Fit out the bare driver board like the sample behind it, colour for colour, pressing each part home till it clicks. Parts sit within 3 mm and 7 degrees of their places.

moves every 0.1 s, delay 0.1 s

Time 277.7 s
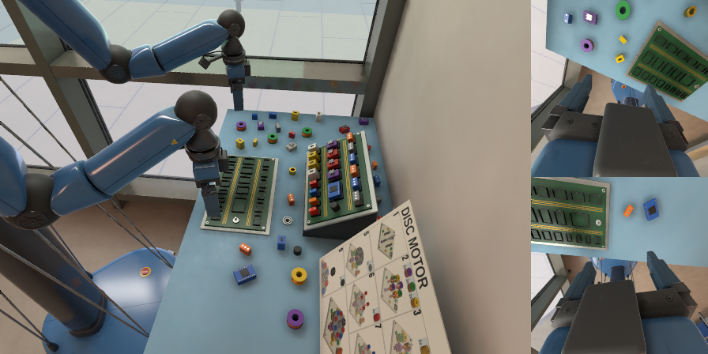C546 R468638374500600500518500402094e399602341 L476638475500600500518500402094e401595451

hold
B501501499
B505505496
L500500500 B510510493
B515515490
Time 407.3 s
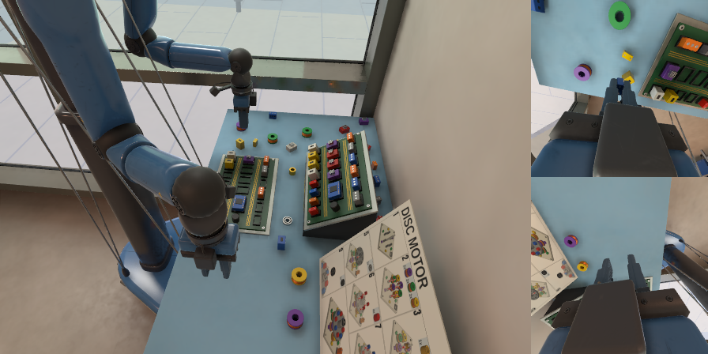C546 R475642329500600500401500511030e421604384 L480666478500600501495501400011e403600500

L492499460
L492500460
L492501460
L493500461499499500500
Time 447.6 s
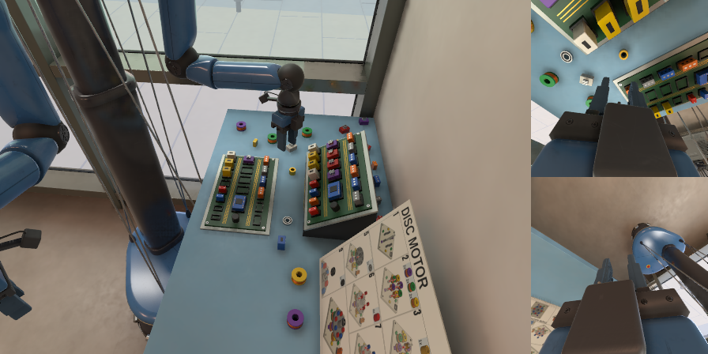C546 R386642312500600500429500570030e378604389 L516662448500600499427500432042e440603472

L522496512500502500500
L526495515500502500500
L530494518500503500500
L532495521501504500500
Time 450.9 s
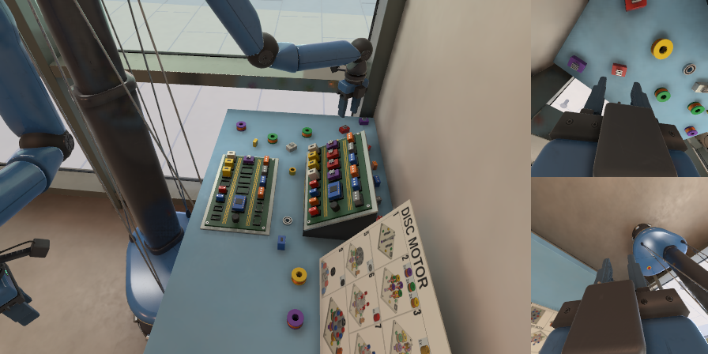C546 R386651312500600500429500570030e378610389 L573668498500600499412500452046e496599479

R500520500e500520500 L500520500e500520500
R500518500e500520500 L500518500e500520500
R500515500e500520499 L500515500e499521499
R500508500e500515499 Le499515499
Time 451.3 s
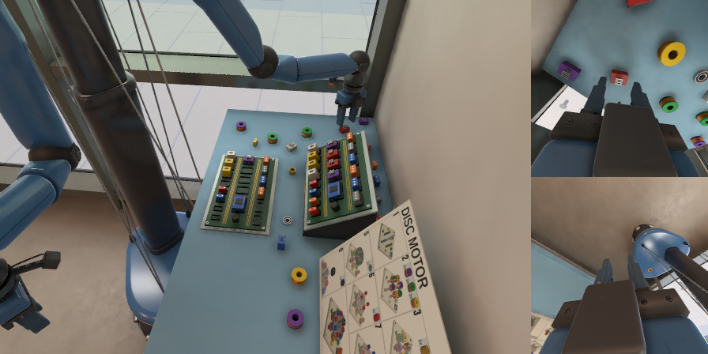C546 R386660312500600500429500570030e378619389 L574677498500600499412500452046e496608479

hold
L500500500
R499500500
hold
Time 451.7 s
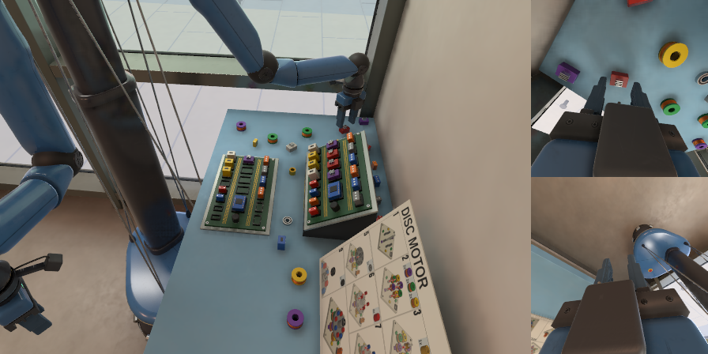C546 R386661312500600500429500570030e378623389 L574678498500600499412500452046e496611479

hold
L500502500
L500504500
L500506500501500500500
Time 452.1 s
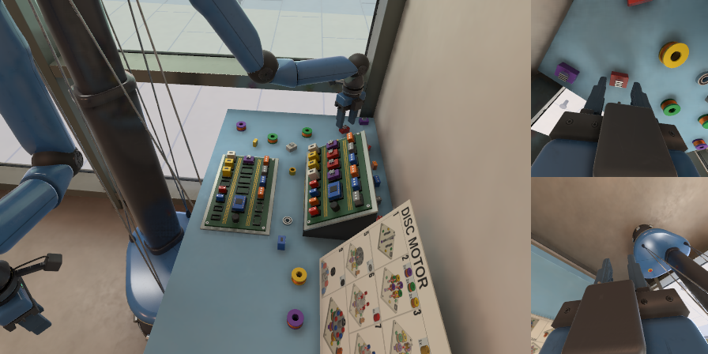C546 R386661312500600500429500570030e378623389 L574679498500600499412500452046e496611479

L499507500
L499508500
L500508500
L501506500500501500500
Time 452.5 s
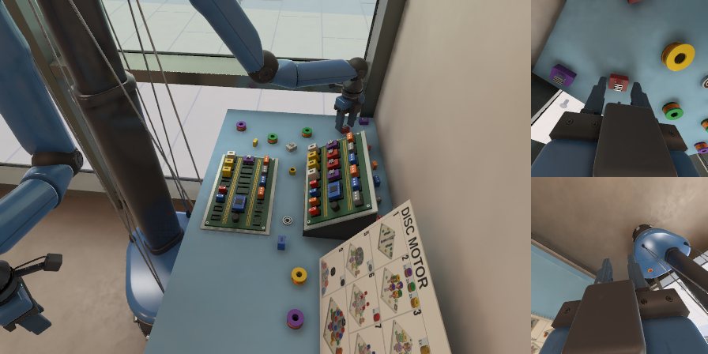C546 R386661312500600500429500570030e378623389 L573682498500600500412500452046e497611479

L501505500
hold
L500501500
hold
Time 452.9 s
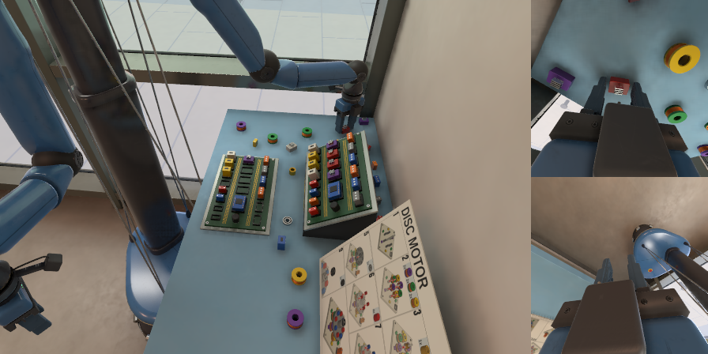C546 R386661312500600500429500570030e378623389 L574684498500600500412500453046e497611479

hold
L500500500500500500460
L500500500500500500460
L500499501500500500460
L500499501500500500460
L500500500500500500490
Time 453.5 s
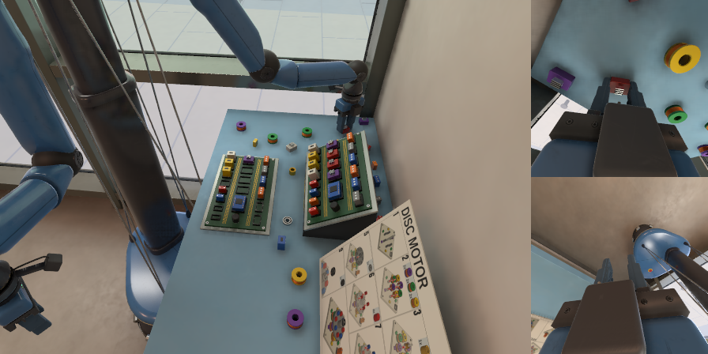C546 R386661312500600500429500570030e378623389 L574684498500600500412500453033e497611479

L500500500500500500490
L500500500500500500490
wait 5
L500495500
L500490500
L500485500
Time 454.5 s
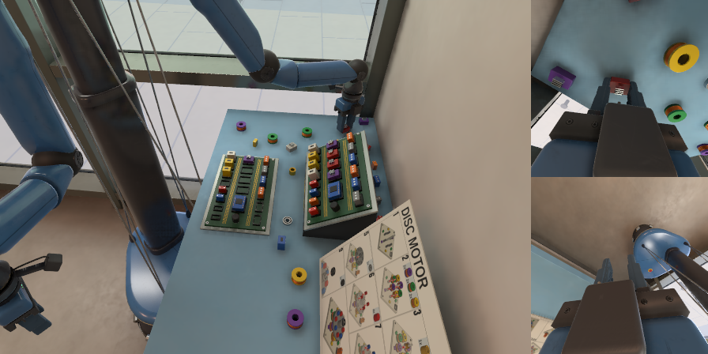C546 R386661312500600500429500570030e378623389 L574683498500600500412500453033e497611479

L499481500500501500500
L497476497500502500500
L492474493500502500500
L485475488500503500500
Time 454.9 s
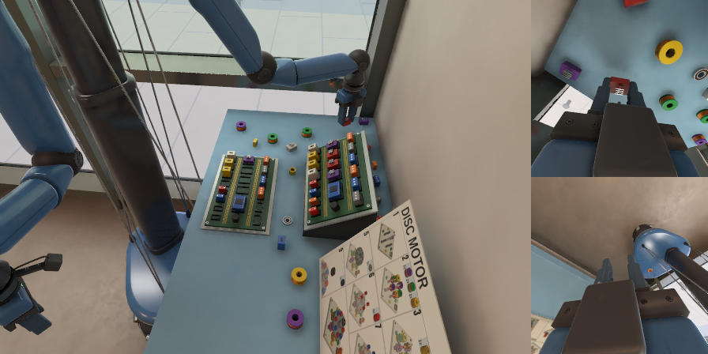C546 R386661312500600500429500570030e378623389 L573674497500600500411501455033e495612479

L478478484500504501500
L473484480500505501500
L469490478500505500500
L468496477500505500500
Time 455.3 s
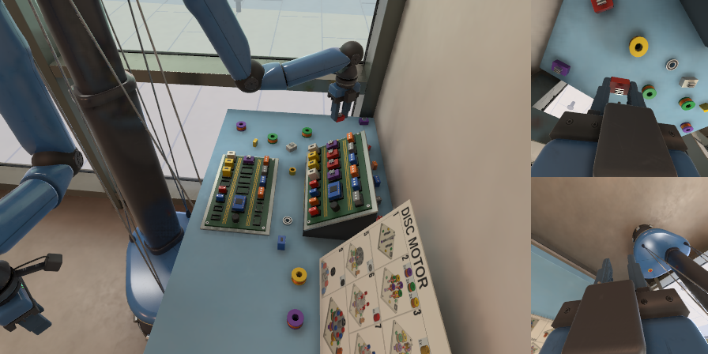C546 R386661312500600500429500570030e378623389 L563665489501600501408501461033e486616475

L468499477500506501500
L467499477500506501500
L468498476499506500500
L469498477499506500500
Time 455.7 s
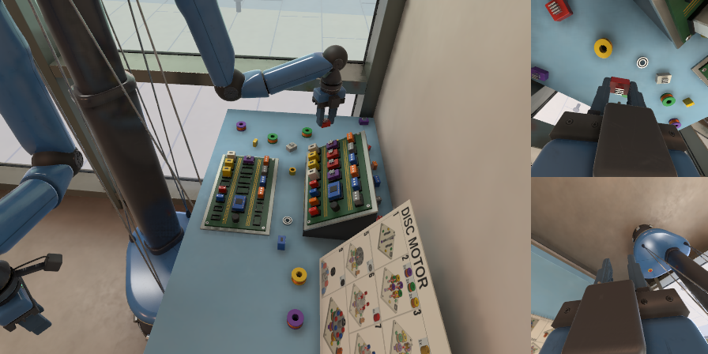C546 R386661312500600500429500570030e378623389 L549664479501600501405501469033e472621471

L470499478500506501500
L471500476500506501500
L472501473500506500500
L472501471499507500500
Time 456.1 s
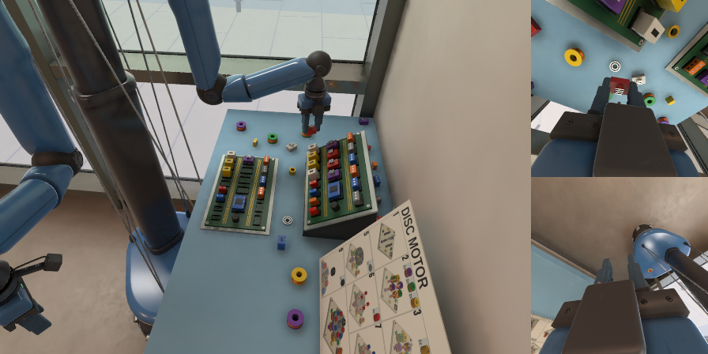C546 R386661312500600500429500570030e378623389 L535664468500600501403501478033e459623468

L472501470499507501500
L474502470500506501500
L476502469500506500500
L478503468499506500500
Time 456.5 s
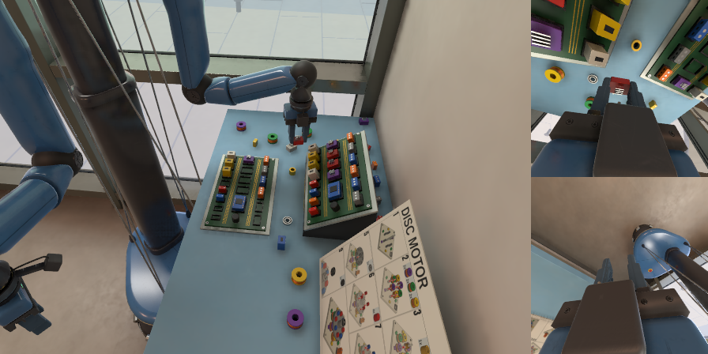C546 R386661312500600500429500570030e378623389 L524664455500600501401500487033e448623469

L478504467499506500500
L476504467499506500500
L474504469499506500500
L470504478499506501500
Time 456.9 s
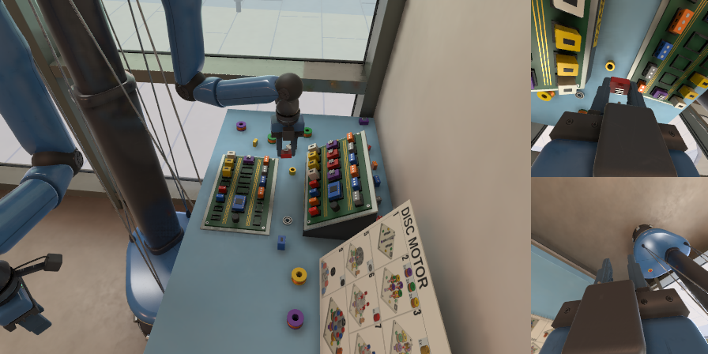C546 R386661312500600500429500570030e378623389 L513666441501600501400501497033e442622473

L467503487499505501500
L465503497499505500500
L465502505500505500500
L468503509500504500500
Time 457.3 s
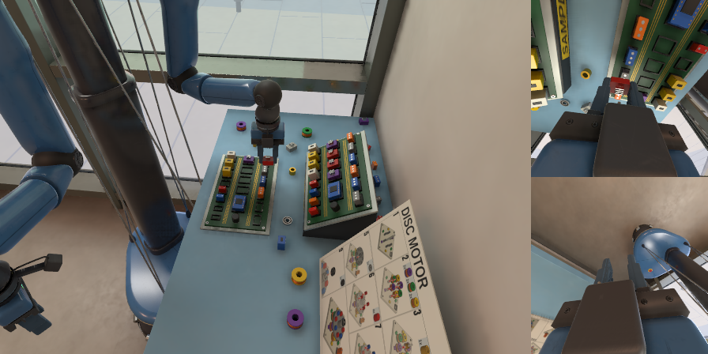C546 R386661312500600500429500570030e378623389 L499667436501600500400501505033e435620481

L472504508499503500500
L475507507500503501500
L479510506500502501500
L485513504500502500500
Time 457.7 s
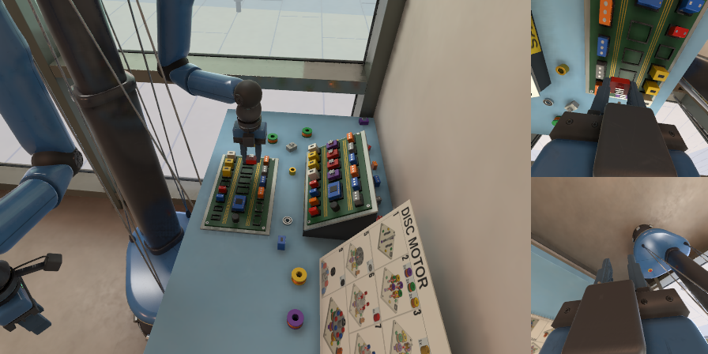C546 R386661312500600500429500570030e378623389 L487670440500600500400500510033e426616491

L490515503
L495514502500501500500
L499512501
L501509500
